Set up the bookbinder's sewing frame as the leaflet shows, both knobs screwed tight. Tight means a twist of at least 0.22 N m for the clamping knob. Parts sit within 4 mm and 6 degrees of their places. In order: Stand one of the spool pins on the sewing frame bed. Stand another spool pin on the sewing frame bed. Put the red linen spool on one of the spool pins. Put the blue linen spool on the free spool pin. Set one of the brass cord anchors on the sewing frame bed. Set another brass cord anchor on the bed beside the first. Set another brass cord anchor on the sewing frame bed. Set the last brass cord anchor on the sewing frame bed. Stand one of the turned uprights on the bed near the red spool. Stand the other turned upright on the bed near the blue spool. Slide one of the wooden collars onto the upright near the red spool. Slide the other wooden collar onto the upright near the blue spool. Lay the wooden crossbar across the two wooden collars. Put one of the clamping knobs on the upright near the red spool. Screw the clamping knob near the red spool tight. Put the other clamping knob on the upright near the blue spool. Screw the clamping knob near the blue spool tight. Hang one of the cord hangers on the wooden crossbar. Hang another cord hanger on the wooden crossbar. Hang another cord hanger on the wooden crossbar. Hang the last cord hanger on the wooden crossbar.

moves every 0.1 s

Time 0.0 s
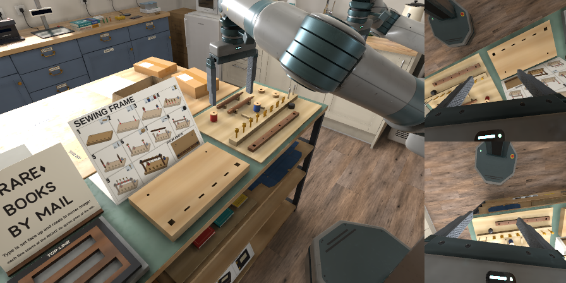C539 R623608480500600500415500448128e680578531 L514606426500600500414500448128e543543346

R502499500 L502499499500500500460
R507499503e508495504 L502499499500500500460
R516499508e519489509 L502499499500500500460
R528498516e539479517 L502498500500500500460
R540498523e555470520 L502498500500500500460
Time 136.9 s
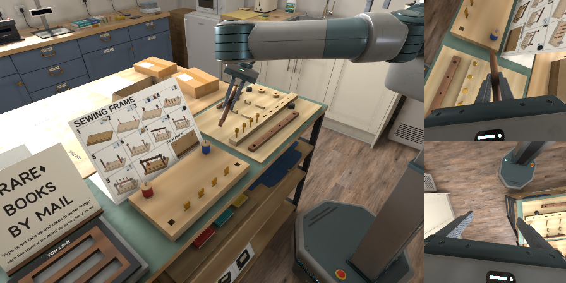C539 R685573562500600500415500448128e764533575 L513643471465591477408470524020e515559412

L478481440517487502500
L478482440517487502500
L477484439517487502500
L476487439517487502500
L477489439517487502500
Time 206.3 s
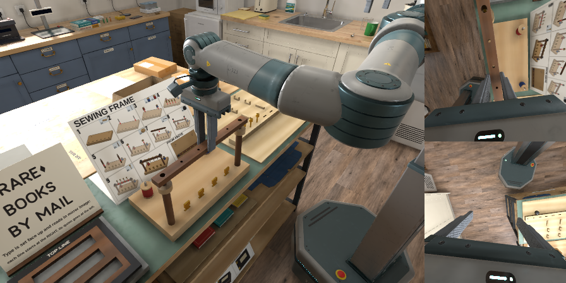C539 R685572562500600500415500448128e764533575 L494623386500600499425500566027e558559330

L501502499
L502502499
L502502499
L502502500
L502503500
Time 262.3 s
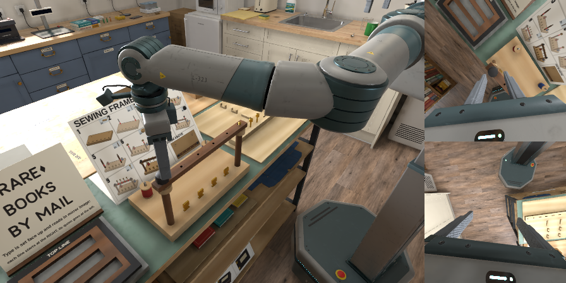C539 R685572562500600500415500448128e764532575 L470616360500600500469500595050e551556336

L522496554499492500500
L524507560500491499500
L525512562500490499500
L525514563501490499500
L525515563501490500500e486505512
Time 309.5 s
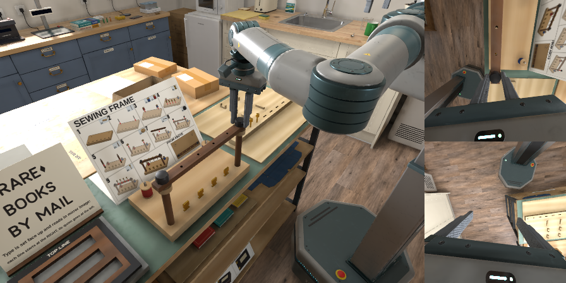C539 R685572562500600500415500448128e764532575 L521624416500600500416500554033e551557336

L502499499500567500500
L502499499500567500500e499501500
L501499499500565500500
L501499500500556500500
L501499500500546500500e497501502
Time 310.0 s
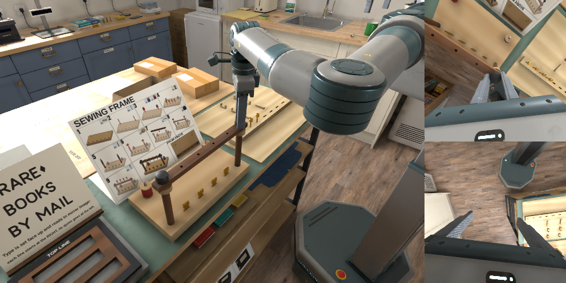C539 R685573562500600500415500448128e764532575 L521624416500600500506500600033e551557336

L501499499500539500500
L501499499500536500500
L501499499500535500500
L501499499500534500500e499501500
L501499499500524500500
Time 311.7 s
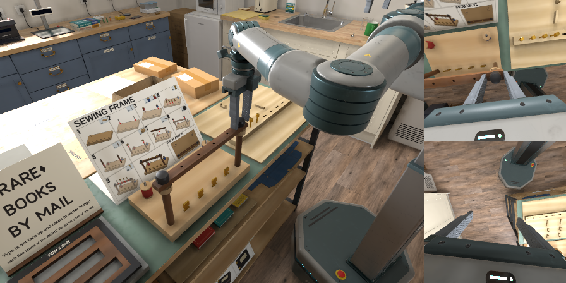C539 R685573562500600500415500448128e764532575 L521623416500600500566500576050e551557336

L501469504500498500500
L502468509500495500503
L503476516500489500500
L503487522500483500493e480501519
L503498525499480500500e478502521
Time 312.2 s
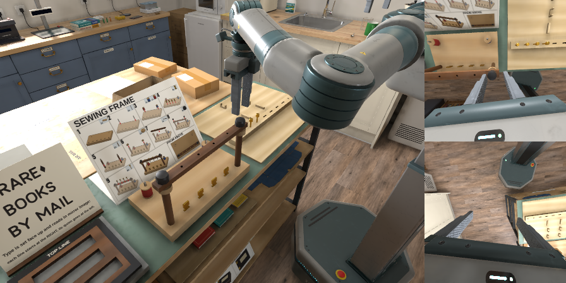C539 R685572562500600500415500448128e764532575 L521612420500600500557500582046e547557340

L503504526500478500500
L503508524500478500500
L503512524500478500495
L504522528500478500500
L504533534500478500500
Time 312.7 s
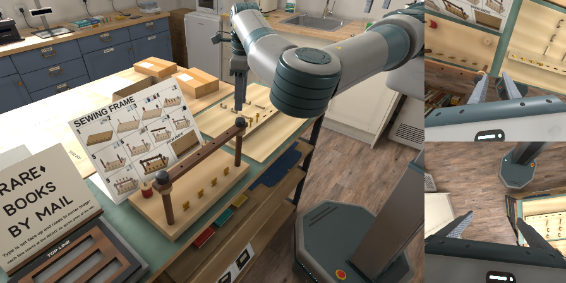C539 R685573562500600500415500448128e764532575 L522616430500600499530500595041e539556349

L504543537500480500500
L503549537500481501495
L503553535501481501500
L503554533501480501497
L503552530501481501500
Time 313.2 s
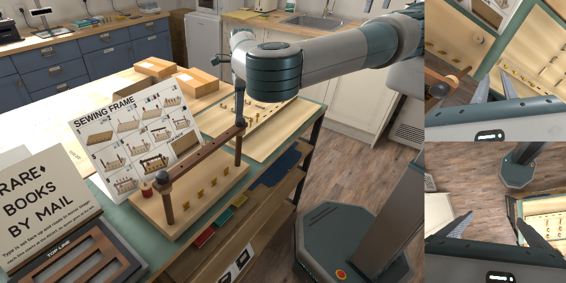C539 R685573562500600500415500448128e764532575 L523636446500600499500501600033e528558364

L503547526501482501500
L503537521501486500500
L502526515501489500500
L502514509
hold
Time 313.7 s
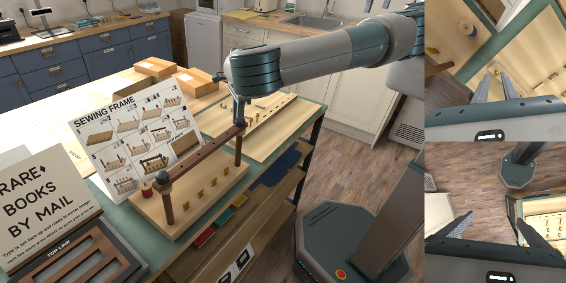C539 R685573562500600500415500448128e764532575 L524654456500600499477501597033e523563375

L501500500
hold
hold
hold
hold
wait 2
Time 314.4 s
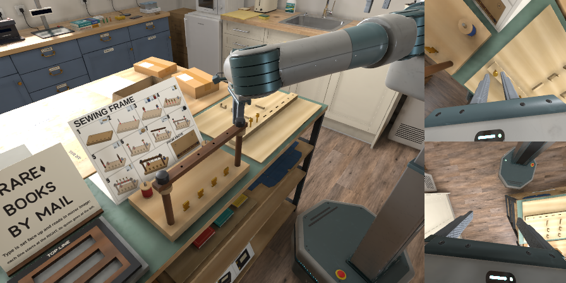C539 R685573562500600500415500448128e764532575 L524654457500600500476500597033e523563375

L501506499
L501512499
L500516499500499501500
L500514500
L501509500
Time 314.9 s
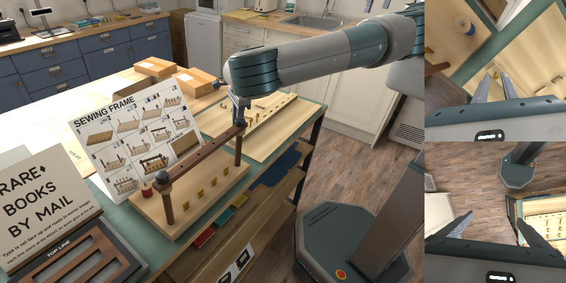C539 R685573562500600500415500448128e764532575 L523660457500600500475500597033e523564376

L501504500500500500500
hold
L501499499500500500467
hold
hold
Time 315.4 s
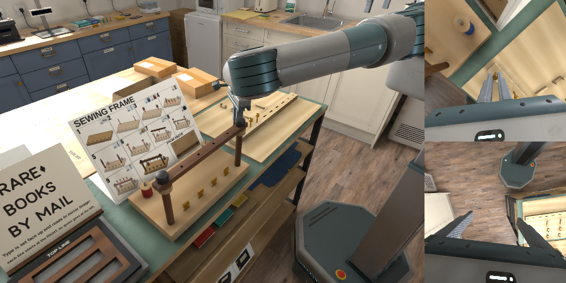C539 R685573562500600500415500448128e764532575 L523660457500600500475500597014e523564376

hold
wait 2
L501487500
L500474499
L498460496500499500500
L496452489500498500500
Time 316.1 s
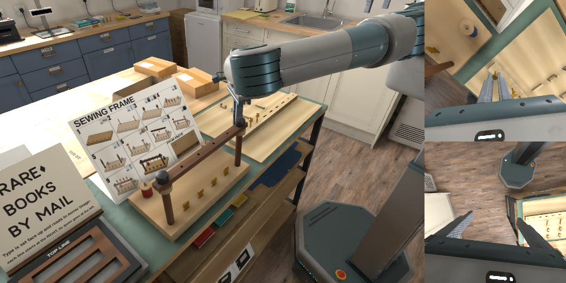C539 R685573562500600500415500448128e764532575 L523651456499600500475500597014e523562374

L490449477500495500500
L484450465500493500500
L479453456499492500500
Re499502501 L477455452499491500500e524494461
L476457450499491500500
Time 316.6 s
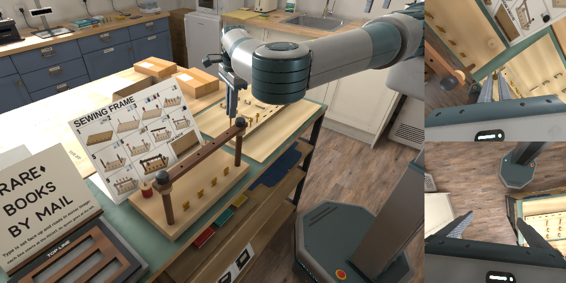C539 R685572562500600500415500448128e764532575 L515631440499600500464500593014e531557359

L476458450500490500500
L476459449500490500500
L476459448499490500500
L475462447499491500500e520502476
L475465445499490500500
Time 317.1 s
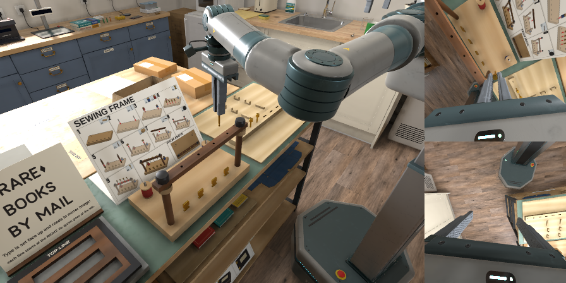C539 R685572562500600500415500448128e764533575 L503614418500600500452500587014e542556344

L473470443500490500500
L473475441499489500500
L472481439499488500500
L471486439499488501500e515490487
L470491439499488501500
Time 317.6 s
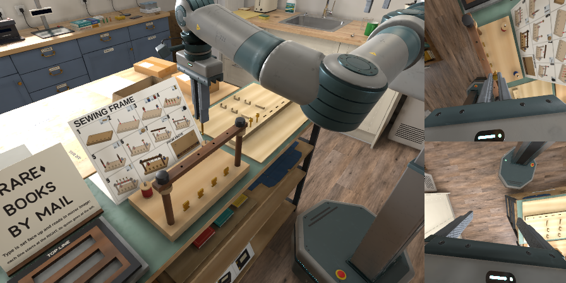C539 R685572562500600500415500448128e764533575 L492605395501600500439500579014e551555336

L470494439499489501500
L472499441499489501500
L475503445499490501500
L482508460499492501500
L489512475499495501500
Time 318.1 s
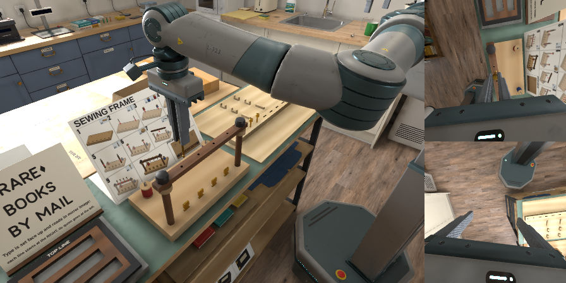C539 R685572562500600500415500448128e764533575 L479606370501600500426501568014e554553333

L495510489
hold
hold
hold
hold
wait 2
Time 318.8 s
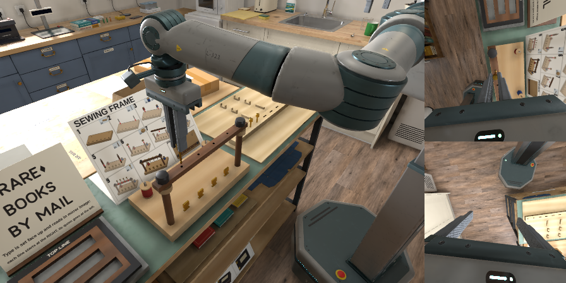C539 R685572562500600500415500448128e764533575 L478608368500600499426501567014e554553333

hold
L502502499
L502504499499500500500
L502504499
hold
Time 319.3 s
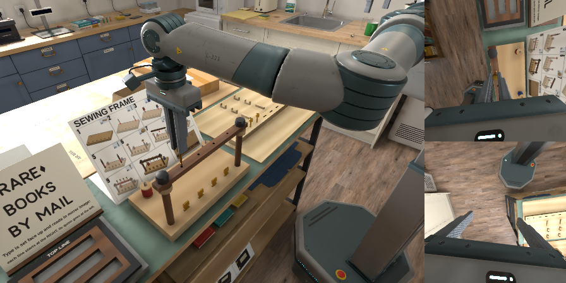C539 R685572562500600500415500448128e764533575 L478610368500600498426501567014e554553333

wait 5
L502499499
hold
L502500499
L502501499
L502501500
L502501500
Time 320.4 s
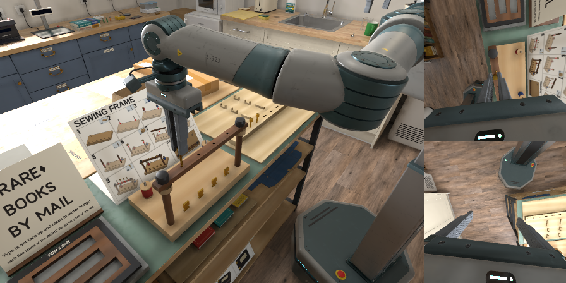C539 R685572562500600500415500448128e764533575 L478611368500600498426501567014e555553333

L501501500
L501502499
L501503499
L502503500
L502503500
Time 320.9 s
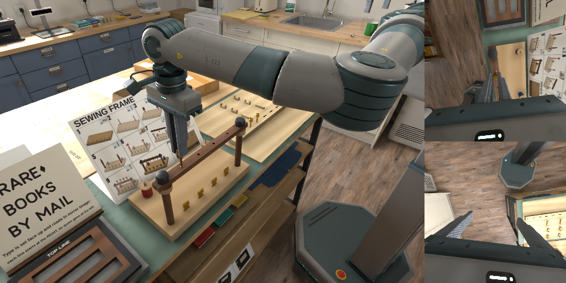C539 R685572562500600500415500448128e764533575 L478612368500600498426501567014e555553333

hold
hold
hold
L501503499e500505500
L501508499
L501514500
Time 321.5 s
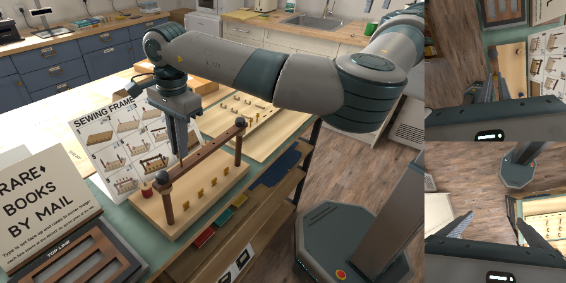C539 R685573562500600500415500448128e764533575 L478614368500600498426501567014e555554333

L501518500
L501519500
L502518500
L502514500
L502510499500500501518
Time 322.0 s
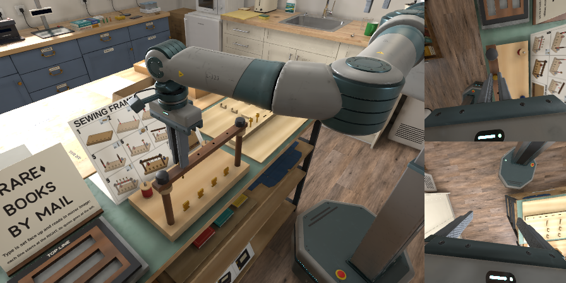C539 R685572562500600500415500448128e764533575 L478622368500600498426501567014e555555333

L502505499
hold
hold
hold
hold
L501488500
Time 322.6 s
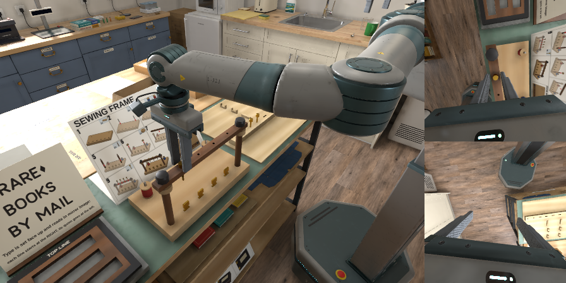C539 R685572562500600500415500448128e764533575 L478624368500600498426501567032e555555332

L503478502
L509471513
L517471527e499498501
L525480541e496501503
L529489551e495501504
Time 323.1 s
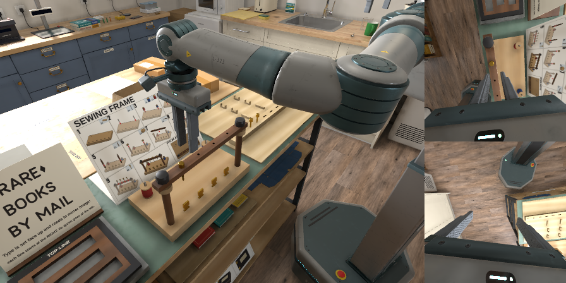C539 R685572562500600500415500448128e764533575 L484614378499600498426501567032e555554332

L532497556e491503507
L532501558501500499500
L533501558
L533502558
L534502558
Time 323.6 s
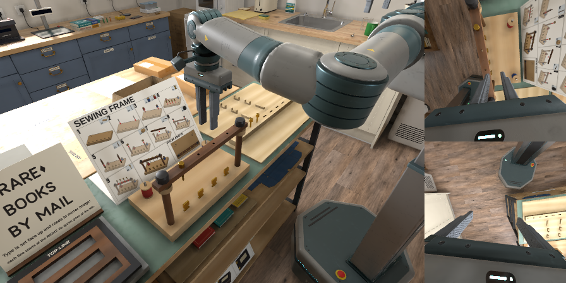C539 R685572562500600500415500448128e764533575 L497614403500600498426501567032e551554336

L533504559
L533507558e475505524
L532511557
L532517555
L531523553
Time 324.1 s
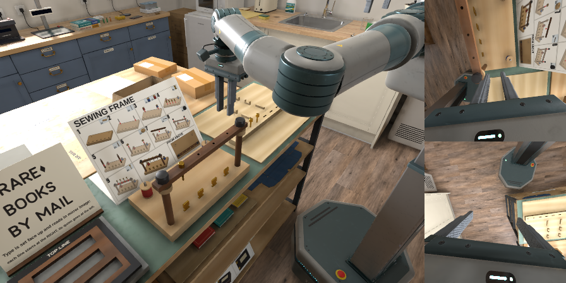C539 R685573562500600500415500448128e764533575 L511619428500600498426501567032e540555347

L530529551
L528534549
L526538546502500500500
L525541544
L524543542
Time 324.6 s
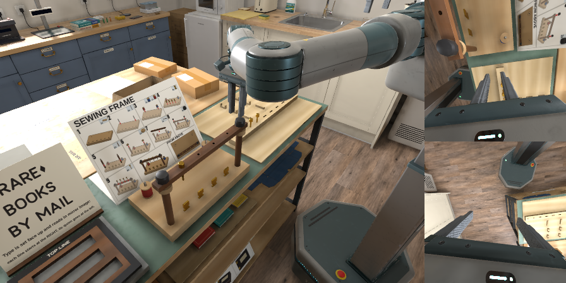C539 R685573562500600500415500448128e764533575 L522635448500600499426500567032e529558362

L524543541
L523541539
L522537535
L518529528
L514521520
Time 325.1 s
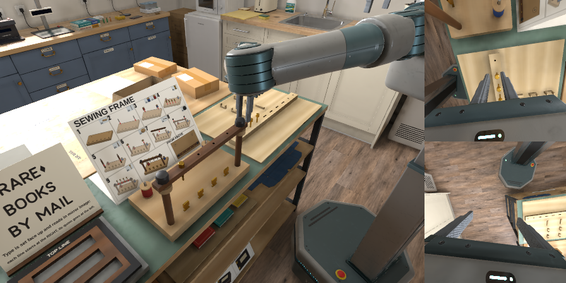C539 R685573562500600500415500448128e764533575 L531652464500600499426500567032e521564380

L508512510
hold
L502500501
hold
hold
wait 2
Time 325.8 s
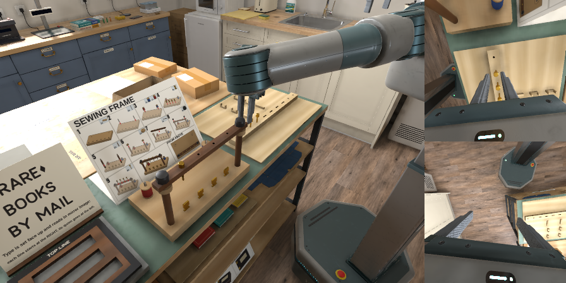C539 R685573562500600500415500448128e764533575 L532654466500600500426500567032e520566384

hold
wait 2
L500506499
L500513500
L500517500e498503506
L500515501e498503506
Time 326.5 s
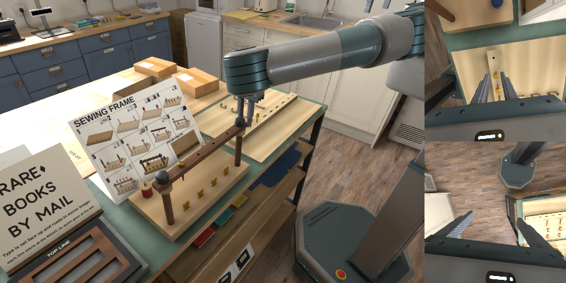C539 R685573562500600500415500448128e764533575 L532659466500600500426500567032e520567385

L500509501e498500505
hold
hold
L501499499500500500468
hold
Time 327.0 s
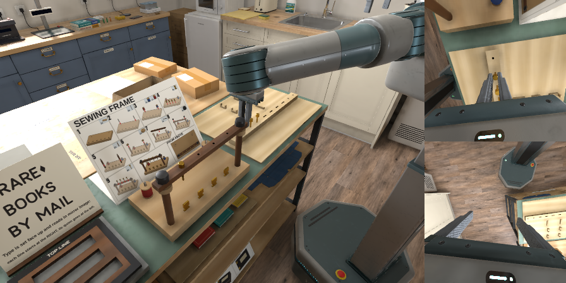C539 R685572562500600500415500448128e764533575 L532660466500600500426500567014e520567386

hold
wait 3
L501488500
L500476499
L499462496
L497454489
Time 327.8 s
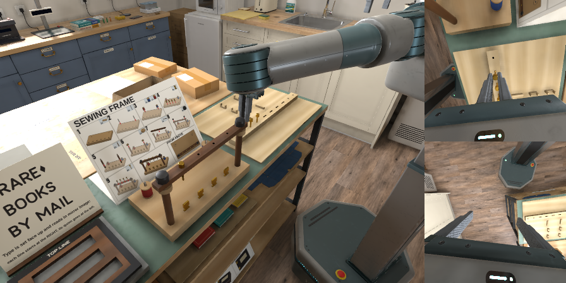C539 R685573562500600500415500448128e764533575 L531652465500600500426500567014e520565384

L491450478
L486450466
L481454457
L479456452
L478458451
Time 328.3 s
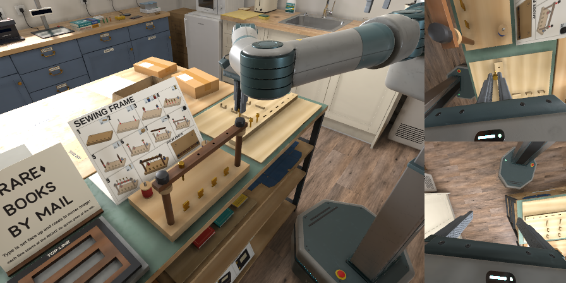C539 R685572562500600500415500448128e764533575 L524632450500600501426500567014e527559367

L477458450
L477458450
L477459450
L477462449e524500468
L476465447
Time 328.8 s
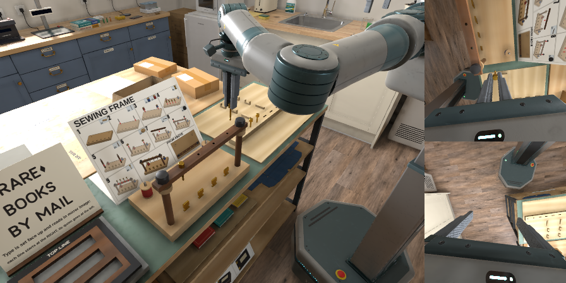C539 R685572562500600500415500448128e764533575 L513615428500600500426500567014e539556349

L475469445
L473473443
L472479441
L472485440
L472490439e522490481
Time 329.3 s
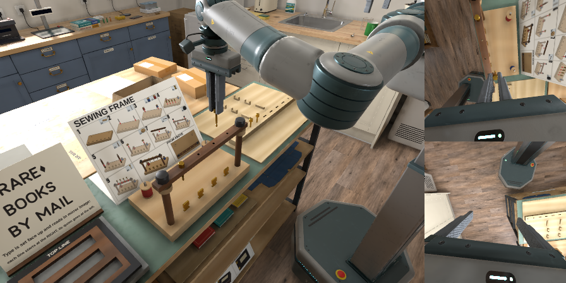C539 R685572562500600500415500448128e764533575 L501605403501600501426500567014e549555337

L472493439e519491484
L474497442
L476501447
L483509461
L490513476
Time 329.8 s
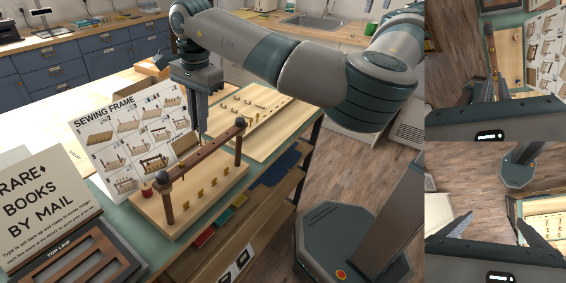C539 R685572562500600500415500448128e764532575 L490606381501600500426500567014e557553331

L496511490
hold
hold
hold
L502499499
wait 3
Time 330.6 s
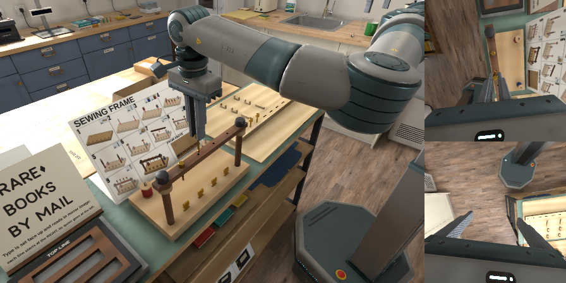C539 R685572562500600500415500448128e764532575 L489608380500600500426500567014e558553331

hold
hold
L501501501
L500503501501500500500
hold
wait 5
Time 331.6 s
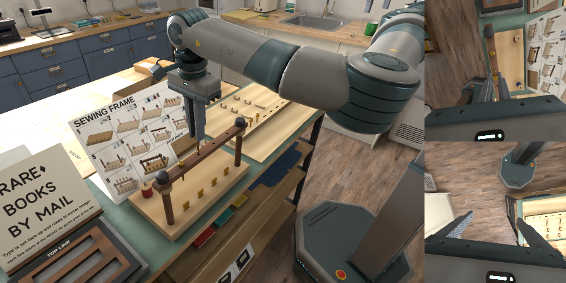C539 R685572562500600500415500448128e764532575 L489610380500600501426500567014e557553331

hold
L502499500
L502501500
L502502500
L502502500
L502502500
L502502499
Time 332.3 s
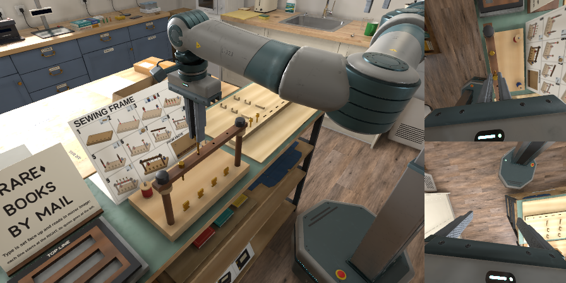C539 R685572562500600500415500448128e764532575 L489611381500600501426500567014e557553331

L502502499
L502502499
L502502500
L501503500
L501503500
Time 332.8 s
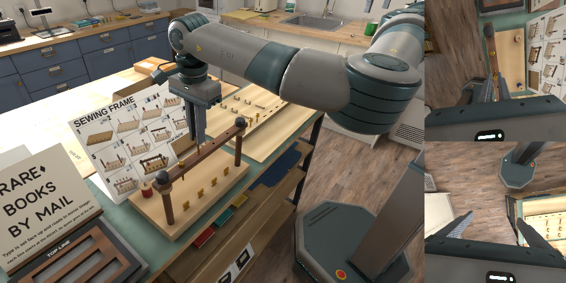C539 R685572562500600500415500448128e764532575 L489612380500600500426500567014e558553330

hold
hold
hold
L502503500
L502508500
